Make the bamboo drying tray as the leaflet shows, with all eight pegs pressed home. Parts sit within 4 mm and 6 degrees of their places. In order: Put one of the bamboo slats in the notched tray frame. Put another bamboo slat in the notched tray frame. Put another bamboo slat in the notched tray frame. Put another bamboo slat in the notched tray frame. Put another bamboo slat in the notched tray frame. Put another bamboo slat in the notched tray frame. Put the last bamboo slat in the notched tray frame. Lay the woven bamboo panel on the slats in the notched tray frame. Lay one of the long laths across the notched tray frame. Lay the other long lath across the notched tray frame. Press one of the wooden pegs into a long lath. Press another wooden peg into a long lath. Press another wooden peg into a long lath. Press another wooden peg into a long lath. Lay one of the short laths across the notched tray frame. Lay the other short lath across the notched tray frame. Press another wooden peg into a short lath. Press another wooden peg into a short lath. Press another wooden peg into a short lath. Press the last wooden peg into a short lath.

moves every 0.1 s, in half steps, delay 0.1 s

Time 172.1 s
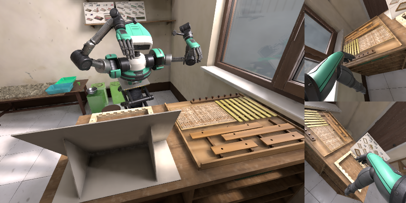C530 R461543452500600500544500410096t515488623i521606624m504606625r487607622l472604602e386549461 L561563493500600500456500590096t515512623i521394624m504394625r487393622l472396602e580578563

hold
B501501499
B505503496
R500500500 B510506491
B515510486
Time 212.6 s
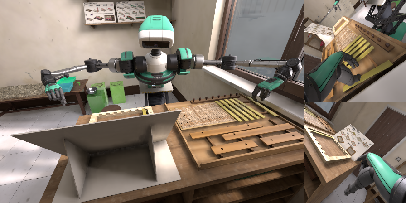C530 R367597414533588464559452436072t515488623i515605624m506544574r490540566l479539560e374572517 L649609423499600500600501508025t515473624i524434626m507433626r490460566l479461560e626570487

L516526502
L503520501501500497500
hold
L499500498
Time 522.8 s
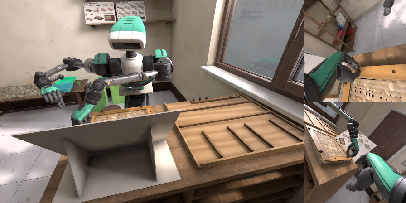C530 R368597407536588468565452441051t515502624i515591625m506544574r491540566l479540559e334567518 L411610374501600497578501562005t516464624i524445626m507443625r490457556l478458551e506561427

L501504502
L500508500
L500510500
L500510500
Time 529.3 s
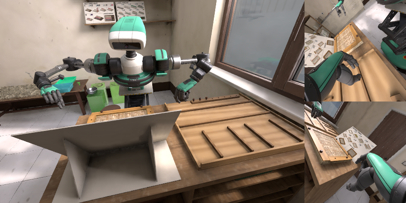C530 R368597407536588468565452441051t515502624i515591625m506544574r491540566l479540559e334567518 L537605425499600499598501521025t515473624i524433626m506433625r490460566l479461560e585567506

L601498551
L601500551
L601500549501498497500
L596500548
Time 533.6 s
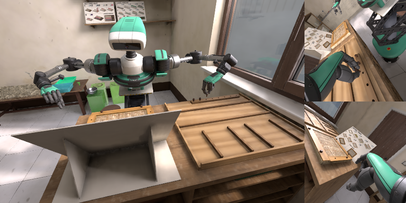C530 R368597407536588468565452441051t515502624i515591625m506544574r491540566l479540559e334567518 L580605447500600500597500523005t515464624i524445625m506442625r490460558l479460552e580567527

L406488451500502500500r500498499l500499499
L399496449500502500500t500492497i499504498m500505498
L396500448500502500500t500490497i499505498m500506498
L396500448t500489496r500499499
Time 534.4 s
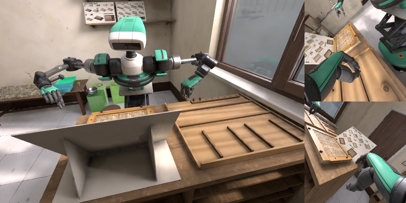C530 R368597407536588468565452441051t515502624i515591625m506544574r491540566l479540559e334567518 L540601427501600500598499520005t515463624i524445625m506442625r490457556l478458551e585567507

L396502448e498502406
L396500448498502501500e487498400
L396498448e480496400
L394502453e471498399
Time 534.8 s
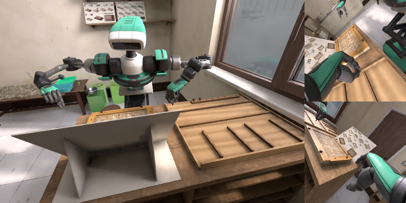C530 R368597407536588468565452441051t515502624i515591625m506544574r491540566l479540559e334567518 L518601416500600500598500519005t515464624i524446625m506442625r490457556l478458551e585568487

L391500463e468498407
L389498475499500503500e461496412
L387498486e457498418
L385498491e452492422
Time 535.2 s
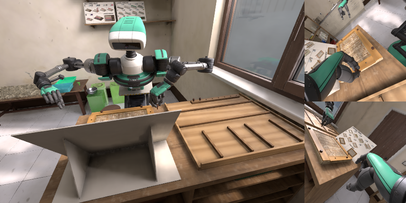C530 R368597407536588468565452441051t515502624i515591625m506544574r491540566l479540559e334567518 L495601408500600501598500518005t515464624i524446625m506442625r490457556l478458551e578567467

L384502494497500503500e447488426
L385502491
L385500491
L385500491499500503500
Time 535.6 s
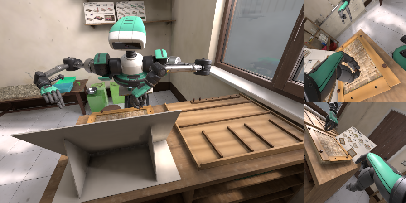C530 R368597407536588468565452441051t515502624i515591625m506544574r491540566l479540559e334567518 L471601406499600500598501518005t515464624i524446625m506442625r490457556l478458551e567565450

L384500489e420488437
L385500491e413486442
L386500493497500503500e412486451
L386500493e410492458
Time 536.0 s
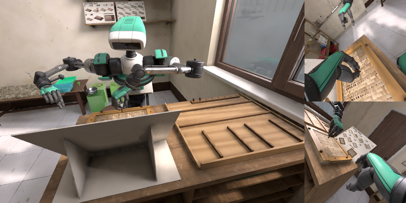C530 R368597407536588468565452441051t515502624i515591625m506544574r491540566l479540559e334567518 L447601405498600501598502518005t515464624i524446625m506442625r490457556l478458551e549563436

L386498493e404492464
L388500492499498503500e400492470
L391500491e402492480
L405506492e411498487
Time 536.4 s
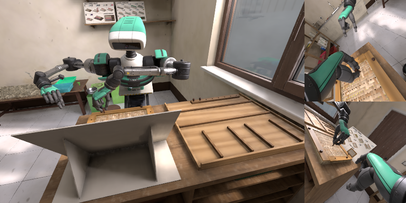C530 R368597407536588468565452441051t515502624i515591625m506544574r491540566l479540559e334567518 L423601403496600500598503518005t515464624i524446625m506442625r490457556l478458551e529561428

L424516493496500501500e429502493
L453528495
L481530495
L496522495
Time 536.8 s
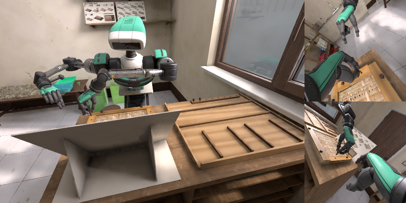C530 R368597407536588468565452441051t515502624i515591625m506544574r491540566l479540559e334567518 L406604402496600500598504518005t515464624i524446625m506442625r490457556l478458551e514562427

hold
hold
hold
hold
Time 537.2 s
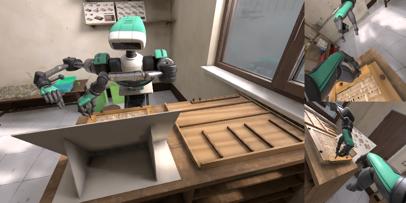C530 R368597407536588468565452441051t515502624i515591625m506544574r491540566l479540559e334567518 L406607402496600499598504518005t515464624i524446625m506442625r490457556l478458551e513563426

hold
L502502499497500499500
L502502499493500498500
L502502499490500497500
L503502501492500497500
L502502499494500496500
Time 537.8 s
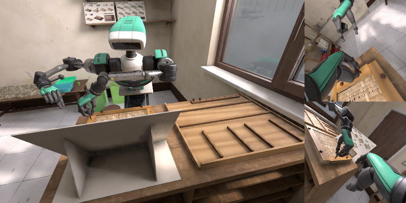C530 R368597407536588468565452441051t515502624i515591625m506544574r491540566l479540559e334567518 L406608401497600495598504518005t515464624i524446625m506442625r490457556l478458551e513562426

L500502500495500498500t499490497i499503499m500508496
L500502500
L500504500
hold
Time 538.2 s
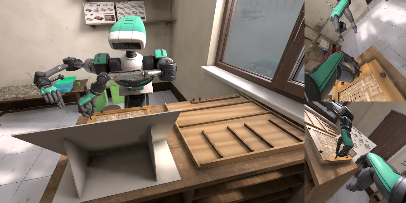C530 R368597407536588468565452441051t515502624i515591625m506544574r491540566l479540559e334567518 L406608401498600491598503518005t515464624i523446625m507442625r490457556l478458551e513561427

hold
hold
L501498502
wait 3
L501500502
hold
L501502502
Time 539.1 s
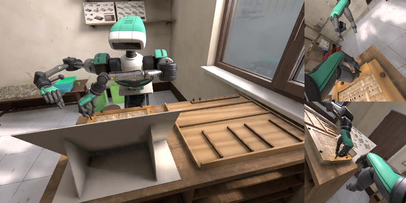C530 R368597407536588468565452441051t515502624i515591625m506544574r491540566l479540559e334567518 L406609401498600492598503518005t514464624i523446625m507442625r490457556l478458551e513561427

L501504502
L501508502
L501506502t500489496i500502499
L500504500
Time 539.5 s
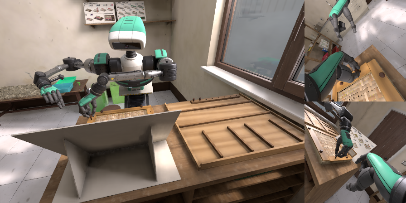C530 R368597407536588468565452441051t515502624i515591625m506544574r491540566l479540559e334567518 L406610402498600492598503518005t514464624i523446625m507442625r490457556l478458551e513562427

hold
hold
hold
L501502502
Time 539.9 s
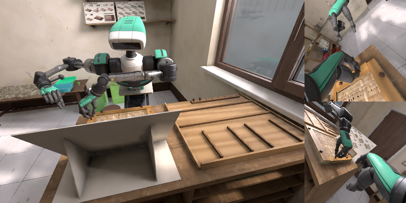C530 R368597407536588468565452441051t515502624i515591625m506544574r491540566l479540559e334567518 L406610402498600492598503518005t515464624i524446625m507442625r490457556l478458551e513562426

L501508502
L503510501
L502510499
hold
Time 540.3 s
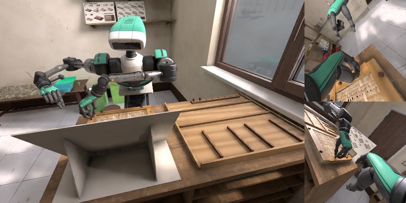C530 R368597407536588468565452441051t515502624i515591625m506544574r491540566l479540559e334567518 L406611402498600491598503518005t515464624i524446625m507442625r490457556l478458551e514563426

L500506500
hold
hold
Lt501492498i499501500m499506498
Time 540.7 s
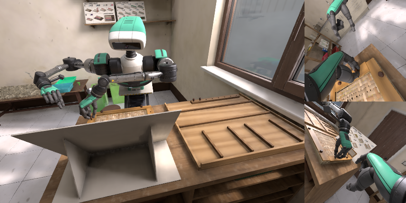C530 R368597407536588468565452441051t515502624i515591625m506544574r491540566l479540559e334567518 L406612402498600491598503518005t515464624i524446625m507442625r490457556l478458551e514563426

Lt500497499i500501500m500502499
Lt500501500i500499500m500499500
Lt500501500
Lt500502500i500498500m500498500
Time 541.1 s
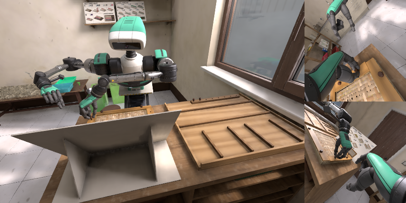C530 R368597407536588468565452441051t515502624i515591625m506544574r491540566l479540559e334567518 L406612402498600491598503518007t515465624i524445625m507441625r490457556l478458551e514563426

Lt500502500i500497500m500498500
Lt500506500i500492500m500494500r500501501l500501501
Lt500506500i500490500m500493500r500500503l501502503
Lm500496500r500501504l500502505
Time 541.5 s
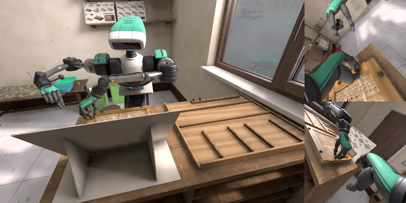C530 R368597407536588468565452441051t515502624i515591625m506544574r491540566l479540559e334567518 L407612402499600492598503518013t515468624i524441625m507438625r490457556l478459551e514563426

Lr500503505l500501503
Lr500502506l500500502
L500494500r500501505l501500502
L500488500502500499500
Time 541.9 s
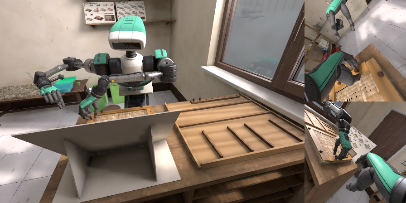C530 R368597407536588468565452441051t515502624i515591625m506544574r491540566l479540559e334567518 L407612402499600492598503518024t515472624i524434625m507434625r490460562l478461555e514563426

L504478499510500498500l500500502
L509472494516500498500r500500501l500500502
L520480490513500499500
L527494487l500500502e520498501
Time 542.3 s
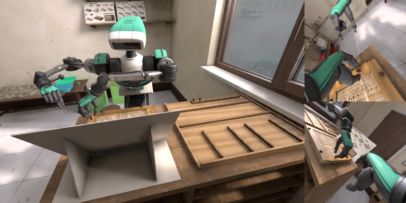C530 R368597407536588468565452441051t515502624i515591625m506544574r491540566l479540559e334567518 L407608401499600498598501518024t515472624i524434625m507434625r490460566l478461558e513563426

L522512491
L507522497
L500526500
L500522500i500500501
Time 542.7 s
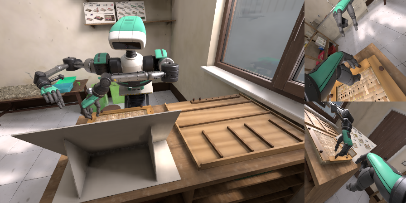C530 R368597407536588468565452441051t515502624i515591625m506544574r491540566l479540559e334567518 L411609400499600500598501518024t515473624i524434625m507434625r490460566l478461560e516564426

L503524501i500499501
L503526501
Li500499501
hold
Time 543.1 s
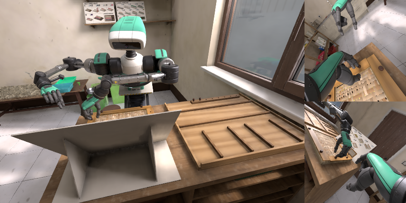C530 R368597407536588468565452441051t515502624i515591625m506544574r491540566l479540559e334567518 L411612400498600500598502518023t515472624i523435625m507434625r490460566l478461560e516565426

hold
L504504499i501498501
L504492500
L509478501i501498501
L516464502
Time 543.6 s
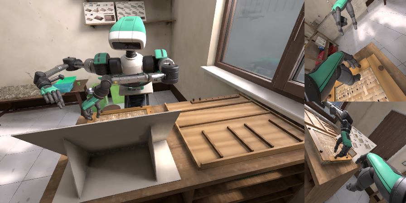C530 R368597407536588468565452441051t515502624i515591625m506544574r491540566l479540559e334567518 L411611400499600500598501518024t515472624i524433626m507434625r490460566l478461560e516565426

L547468505i499501500e543480505
L580480507e575486511
L602490507e595498519
L609494511e601504527
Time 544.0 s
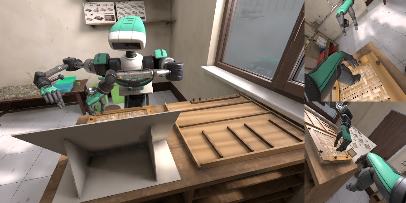C530 R368597407536588468565452441051t515502624i515591625m506544574r491540566l479540559e334567518 L421605400499600500598501518024t515473624i524433626m507434625r490460566l478461560e525562428

L611498510e599510534
L613498509e596510542
L613502509e592512548
L611504510e585514553
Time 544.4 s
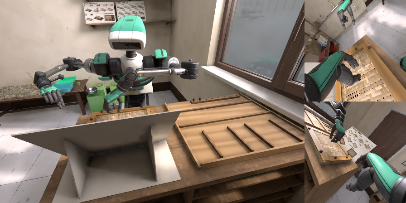C530 R368597407536588468565452441051t515502624i515591625m506544574r491540566l479540559e334567518 L444604402499600499598501518024t515473624i523434626m507434625r490460566l478461560e546563435

L609502509e578514557
L609500509e575508565
L611502510
L611502510
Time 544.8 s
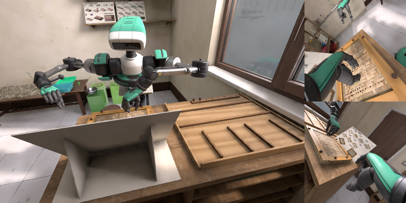C530 R368597407536588468565452441051t515502624i515591625m506544574r491540566l479540559e334567518 L467605404499600499598501518024t515473624i523434626m507434625r490460566l478461560e564566447

L612502512
L612502512
L611500515
L611500519
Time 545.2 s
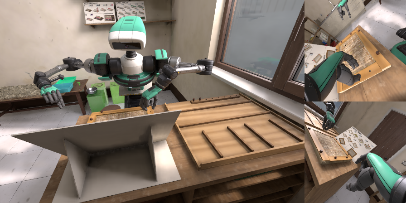C530 R368597407536588468565452441051t515502624i515591625m506544574r491540566l479540559e334567518 L490605407499600499598501518024t515473624i523434626m507434625r490460566l478461560e576568464

L607500531
L602500542
L599500549
L598500554
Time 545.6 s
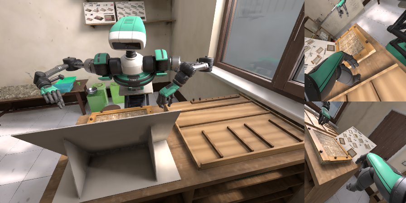C530 R368597407536588468565452441051t515502624i515591625m506544574r491540566l479540559e334567518 L512605413499600499598501518024t515473624i523434626m507434625r490460566l478461560e584569482

L597502556
L597500555
L598500554e498498582
L598502554
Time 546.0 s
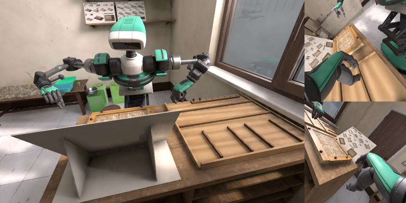C530 R368597407536588468565452441051t515502624i515591625m506544574r491540566l479540559e334567518 L532605424499600499598501518024t515473624i523434626m507434625r490460566l478461560e586567503

L598502554
L598502554
L596500553
L588500549
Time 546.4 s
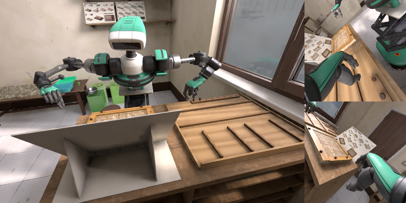C530 R368597407536588468565452441051t515502624i515591625m506544574r491540566l479540559e334567518 L553606436499600499598501518024t515473624i523434626m507434625r490460566l478461560e583567519

L574506542e489506532
L558512533
L536520520
L516522509
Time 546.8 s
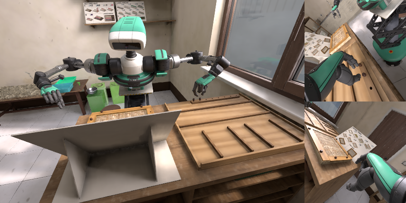C530 R368597407536588468565452441051t515502624i515591625m506544574r491540566l479540559e334567518 L568607445499600499598501518024t515473624i523434626m507434625r490460566l478461560e581568526

L503516503
L500506500
hold
hold
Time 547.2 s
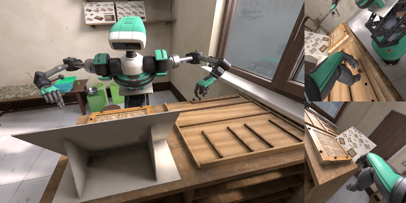C530 R368597407536588468565452441051t515502624i515591625m506544574r491540566l479540559e334567518 L570610446499600500598501518024t515473624i523434626m507434625r490460566l478461560e580567527

hold
L501510502
L501520504
L501520504
L501514502499500498500
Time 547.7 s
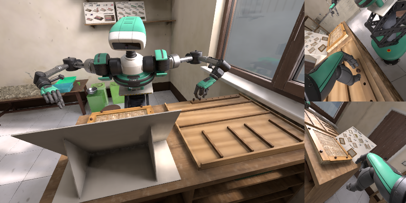C530 R368597407536588468565452441051t515502624i515591625m506544574r491540566l479540559e334567518 L570613446499600500598501518024t515473624i523434626m507434625r490460566l478461560e580567528

L500510500
hold
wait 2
Lt500496500i500507499m499504500
hold
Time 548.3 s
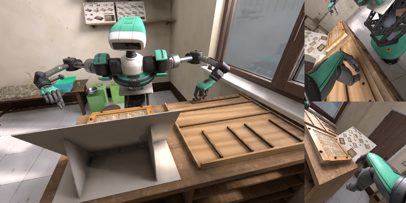C530 R368597407536588468565452441051t515502624i515591625m506544574r491540566l479540559e334567518 L571614446500600500598500518024t515473624i523434626m507434625r490460566l478461560e580567528

Lt500496500m500504500
Lt500496500i500504500m500504500
Li500504500m500504500
Lt500496500i500504500m500505500
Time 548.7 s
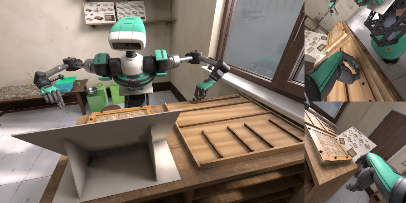C530 R368597407536588468565452441051t515502624i515591625m506544574r491540566l479540559e334567518 L571614446500600500598500518013t515468624i523441625m506439625r490460566l478461560e580567528

Lt500496500i500504500m500505500
Lt500501500i500504500m500499500
Lt500497499i500501500m500501499
Lt501492498i499501499m500503498r500500498l501500498
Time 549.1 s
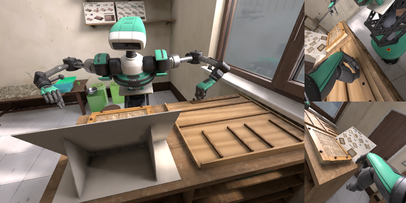C530 R368597407536588468565452441051t515502624i515591625m506544574r491540566l479540559e334567518 L570614446500600500598500518008t515466625i524445626m506442626r490460566l478461560e580567528

L500498500t501490497m500505498r500500497
L500492500t501492498i499503499r500500497l501500497
L500484500i500504498m500505498r500500497
L501476502r500500497l500500498
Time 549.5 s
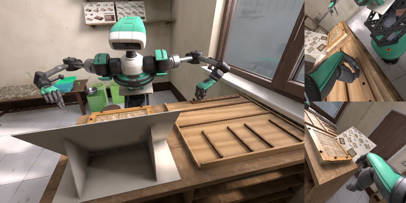C530 R368597407536588468565452441051t515502624i515591625m506544574r491540566l479540559e334567518 L570614446500600500598500518006t515464624i523444625m506441625r490460564l479461558e580567528

L498468501r500500497l500500498
L497458499
L483456489t500493498i499503500r500500497l501499498
L456462476
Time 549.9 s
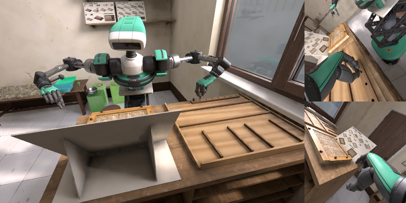C530 R368597407536588468565452441051t515502624i515591625m506544574r491540566l479540559e334567518 L570607446500600500598500518006t515464624i524445624m507442625r490460560l479461555e580567528

L429474461r500499498l500499498
L415486452
L406496447
L405500445t501491497i499503498m499506498r499499499l500499498
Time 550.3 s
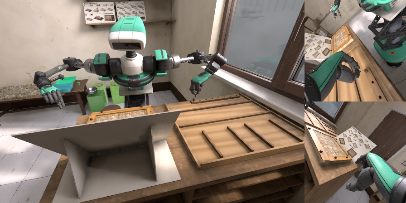C530 R368597407536588468565452441051t515502624i515591625m506544574r491540566l479540559e334567518 L557601439500600500598499518006t515464624i524445625m507442625r491460558l479459553e583567521

L405500445t501490497i499504498
L406500447m499507497r500499499
L406500447r500499499
L406500447
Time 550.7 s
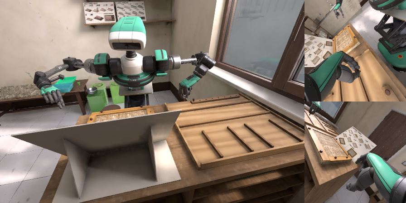C530 R368597407536588468565452441051t515502624i515591625m506544574r491540566l479540559e334567518 L538601427501600501598499518005t515464624i524445625m506442625r490459557l478458551e585567506

L405500445r500499499
L405500445e489500406
L405500449e481494407
L403500456
